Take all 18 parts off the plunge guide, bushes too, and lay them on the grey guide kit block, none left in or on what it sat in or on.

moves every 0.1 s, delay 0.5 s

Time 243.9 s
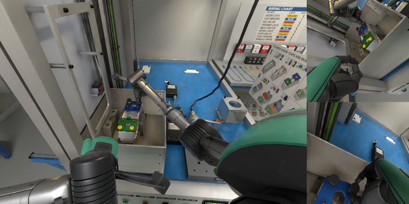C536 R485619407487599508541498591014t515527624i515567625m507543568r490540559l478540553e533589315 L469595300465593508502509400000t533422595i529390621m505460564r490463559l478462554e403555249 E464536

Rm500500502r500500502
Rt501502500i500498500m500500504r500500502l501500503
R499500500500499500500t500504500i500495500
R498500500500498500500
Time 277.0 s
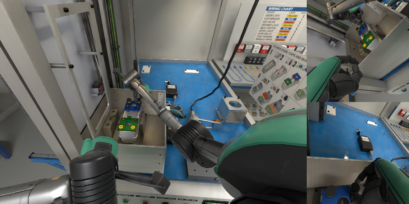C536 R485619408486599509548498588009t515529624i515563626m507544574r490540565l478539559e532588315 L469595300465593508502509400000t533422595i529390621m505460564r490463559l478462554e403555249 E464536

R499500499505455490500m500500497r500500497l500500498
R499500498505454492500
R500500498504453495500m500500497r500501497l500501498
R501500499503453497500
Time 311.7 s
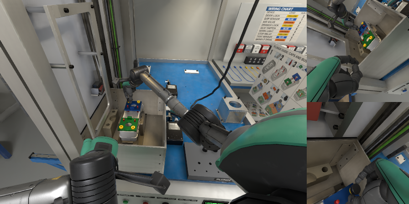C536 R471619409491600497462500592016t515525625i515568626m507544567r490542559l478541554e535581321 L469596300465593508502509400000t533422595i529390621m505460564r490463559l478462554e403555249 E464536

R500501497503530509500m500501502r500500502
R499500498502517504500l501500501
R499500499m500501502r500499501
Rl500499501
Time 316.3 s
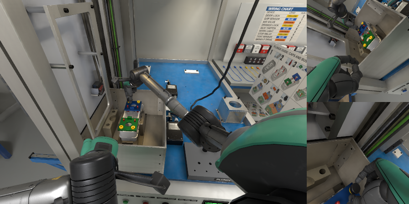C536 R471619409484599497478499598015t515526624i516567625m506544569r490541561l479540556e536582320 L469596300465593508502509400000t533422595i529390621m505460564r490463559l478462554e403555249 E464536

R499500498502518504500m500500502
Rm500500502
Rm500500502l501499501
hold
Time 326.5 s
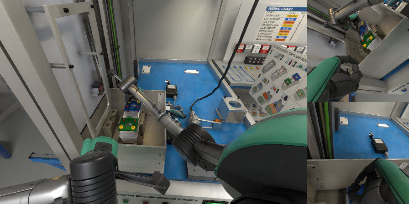C536 R471619408465591521551500586010t515529625i515565626m506544574r490540566l479540559e531590313 L469595300465593508502509400000t533422595i529390621m505460564r490463559l478462554e403555249 E464536

R497499502501455484500m500500497r500500497l501501498
R496499501504455483500m500500497r500500497l501501498
R496499499508455482500m500500497r500500497l500501498
R496500498511456483500
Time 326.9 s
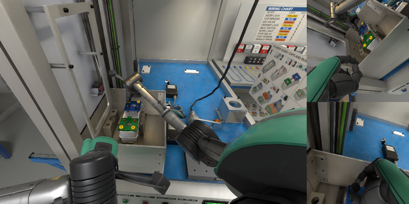C536 R471619409471596505517500599008t515531624i515563625m506544571r490540563l479540557e535587316 L469595300465593508502509400000t533422595i529390621m505460564r490463559l478462554e403555249 E464536

R497500497514456485500m500500497r500501497l500500498
R498501496515456488500
R500501497511454493500m500500497l500501498
R501501498506454497500
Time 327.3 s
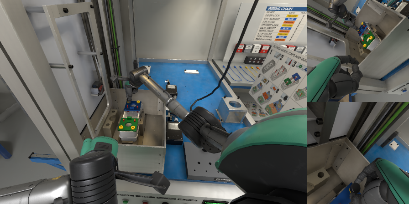C536 R471619409497600499451500587008t515530624i516563625m506544567r490540560l479541554e535579322 L469595300465593508502509400000t533422595i529390621m505460564r490463559l478462554e403555249 E464536

R501501499503460500500m500501498r500501499l500501499
R500501499502470500500
R500500499502483500500
Ri502486495r499501499
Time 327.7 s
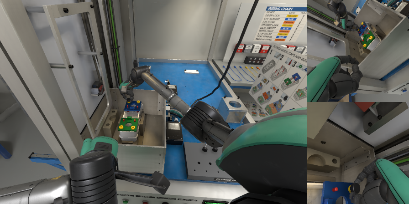C536 R471619409507597522405501530008t515530624i516562625m506544564r490541557l478541552e537576324 L469595300465593508502509400000t533422595i529390621m505460564r490463559l478462554e403555249 E464536

R499501499500499500500
hold
hold
R499499500501504500500t501512497i501489497
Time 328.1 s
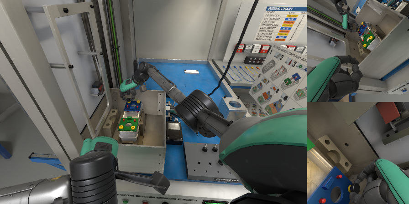C536 R471619409498597526400500494009t515530624i516562625m506545562r490542556l478542551e532569327 L469595300465593508502509400000t533422595i529390621m505460564r490463559l478462554e403555249 E464536

R498498500502510500500t500504499i500496499
R498499500504521499500t500499500i500501500
R498499500504532499500i500502500
R498499500500539501500t500499500i500502500
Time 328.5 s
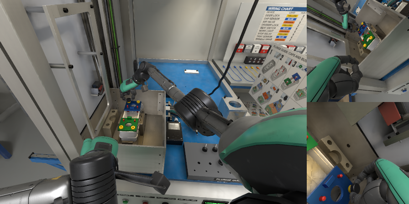C536 R471619409498597526400500493009t515530624i516562625m506545562r489543556l478542551e531569327 L469595300465593508502509400000t533422595i529390621m505460564r490463559l478462554e403555249 E464536

R499499501494543504500t501499500i500502500
R500499503487543509500i500502500
R502499504482540515500m500500501r500500501
R503499504484540518500i500502500m500499505r500499502l500500503
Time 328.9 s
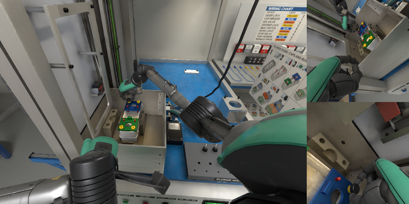C536 R470619409508595529403501523012t514527625i516563625m506545562r489543556l478542551e538577324 L469595300465593508502509400000t533422595i529390621m505460564r490463559l478462554e403555249 E464536

R505500502488542518500m500499506r500498506l501498505
R504500500492544518500i499501500m500500506r500499504l501497506e505514492
R504501499496545517500m500500503r500499506l501498504e504516489
R504501498499545516500m500500502r500500505l500500502
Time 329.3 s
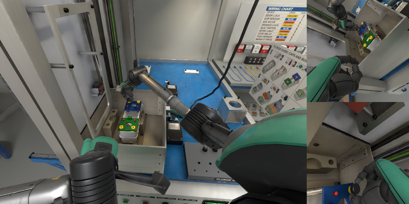C536 R470619409505600506434499575014t515527625i516566625m506545562r490543556l478542551e536579322 L469595300465593508502509400000t533422595i529390621m505460564r490463559l478462554e403555249 E464536

R502501497501544515500m500500502l500500502
R501501496503538512500m500500502r500500502
R500501497503530508500m500500502
R500500498502518504500m500500502
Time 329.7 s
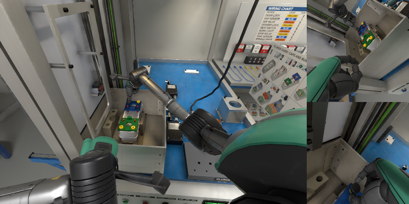C536 R471619409478598499494500600015t515527625i515567625m506544569r490541562l479539557e536584319 L469595300465593508502509400000t533422595i529390621m505460564r490463559l478462554e403555249 E464536

Rm500500502
hold
Rm500500502
Rt500503500i500498500
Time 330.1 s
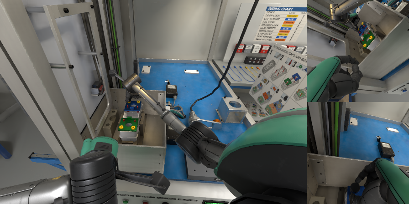C536 R471619408465592519548500588014t515526625i515567625m507544571r490540566l478539559e532590313 L469596300465593508502509400000t533422595i529390621m505460564r490463559l478462554e403555249 E464536

R499500500500499500500t500505500i500495500
R500500501500498500500t500505500
R500500501499496499500t500505500i500497500
R500500501499492498500t500504499i500496499
R500499502498484496500t501510497i502491497m500500497r500500498l501500498
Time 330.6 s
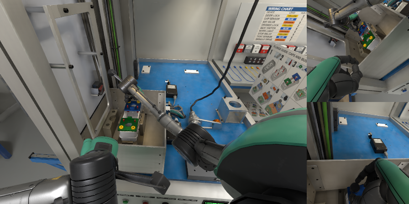C536 R471619408465591522553500585014t515527625i515567625m507544574r490540566l478539559e531590313 L469596300465593508502509400000t533422595i529390621m505460564r490463559l478462554e403555249 E464536

R499499502497475493500t501516495i502485495r500500497
R498499503498465489500t501516495m500500497l501501497
R497499503499457486500i502485496m500500497r500500497
R497499502501455484500t501516495m500500497r500500497l501500498
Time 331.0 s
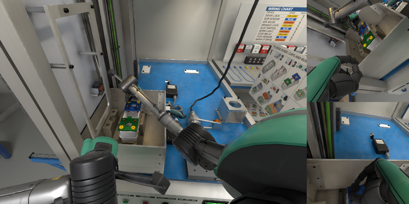C536 R471619409465592519547500588010t515530625i515565626m507544574r490540566l478539559e532590314 L469595300465593508502509400000t533422595i529390621m505460564r490463559l478462554e403555249 E464536

R496499501504455483500m500500497l500500498
R496500500508456482500t500516495m500500497r500500497l500500498
R496500498512456483500
R497501497514456485500m500500497r500501497l500501498
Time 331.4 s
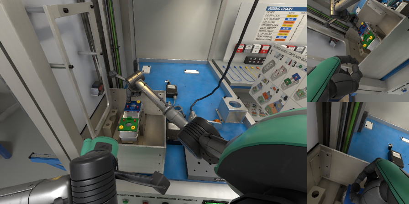C536 R471619409476597500500500600008t516531624i515563625m507544571r490540563l479540556e535585318 L469595300465593508502509400000t533422595i529390621m505460564r490463559l478462554e403555249 E464536

R498501497514456488500
R500501498511454494500m500500497r500501498l500501498
R501501498506454498500
R501501499504461499500
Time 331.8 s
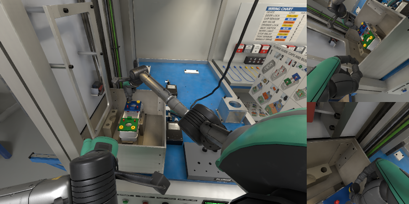C536 R471619409503600503438500578008t516531625i515563625m507544567r490540559l479540554e535578323 L469596300465593508502509400000t533422595i529390621m505460564r490463559l478462554e403555249 E464536

R500501500503470500500m500501499r500501499
R500501500501482500500
hold
R499501500
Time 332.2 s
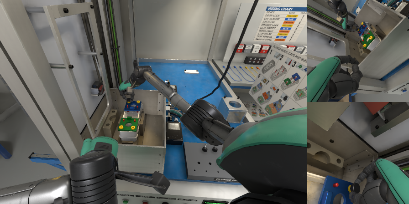C536 R471619409504597524401500515008t516531624i515563625m507544564r490541557l478541551e536575325 L469595300465593508502509400000t533422595i529390621m505460564r490463559l478462554e403555249 E464536

hold
R499500500500501500500t499512496i502489496r500501500
R499500500501504500500t500504499i501496499
R498499500502510500500t500499500i500501500r500499500
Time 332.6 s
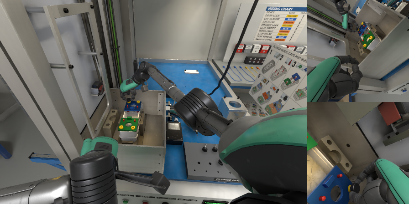C536 R471619409498597526400500492009t516530625i515562625m507545563r490542556l478541551e531568327 L469595300465593508502509400000t533422595i529390621m505460564r490463559l478462554e403555249 E464536

R498499500503521499500i499502500r500499500
R499499499504532499500t500499500i499503500
R498499499500539501500i500503500
R498499501494543504500t501498500i500503500
R499499504487542509500t500498500m500500502r500500501l500499501
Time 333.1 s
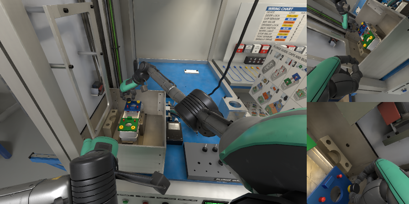C536 R470619409500596527400500500011t516528625i516563625m507545563r490542556l478541551e534571326 L469596300465593508502509400000t533422595i529390621m505460564r490463559l478462554e403555249 E464536

R502499505482540515500m500499504r500499502l500499502
R504500503483541519500m499499506r500499506l501497503
R505501501488543518500t499500500l501499505
R504501500493543517500l501500503
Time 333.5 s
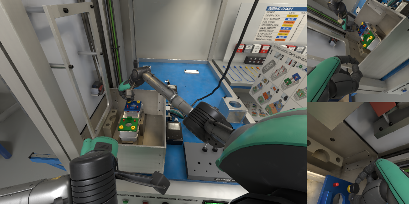C536 R470619409513597521415500552014t516527625i515566625m507545563r490542556l478541551e538579323 L469595300465593508502509400000t533422595i529390621m505460564r490463559l478462554e403555249 E464536

R504500499496544517500m500500502r500500502l500500502
R503500498499545516500m500500502r500500502l500500502e499517487
R502501496501544515500m500500502
R501501496503538512500m500500502r500500502l500500502
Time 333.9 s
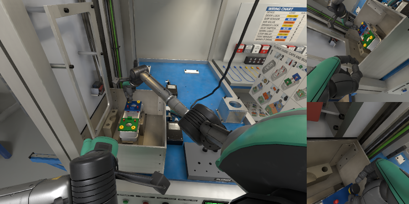C536 R471619409492600497462500592015t516526625i515568625m506544568r490540561l479539555e535581321 L469596300465593508502509400000t533422595i529390621m505460564r490463559l478462554e403555249 E464536

R500501497503530508500m500500502r500500502l500500502
R500500498502518504500m500500502
Rm500500502
R500500500m500500502
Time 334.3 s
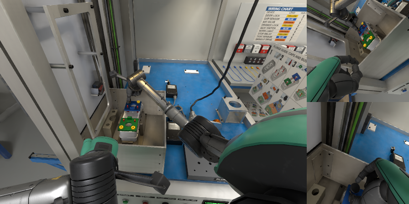C536 R471619409468594509527500596015t515526625i515568625m506544570r490541564l479539558e535588316 L469596300465593508502509400000t533422595i529390621m505460564r490463559l478462554e403555249 E464536

hold
Rt500504500i500497500
R499500500499499500500t500506500i500495500
R499500500499498500500t500506500i500495500
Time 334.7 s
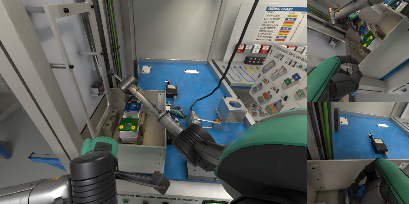C536 R472619408465591522553500585015t515526625i515568625m506544573r490541566l478539560e531591313 L469596300465593508502509400000t533422595i529390621m505460564r490463559l478462554e403555249 E464536

R500500501499496499500t499503500i500495500
R500500501499492498500t500505499i500495499
R500500502498484496500t501511497i502490497m500500498r500500498l501500498
R499500502498475493500t502517494i503485494m500500497r500500497
R498499503498465489500t501517494m500500497l501500497
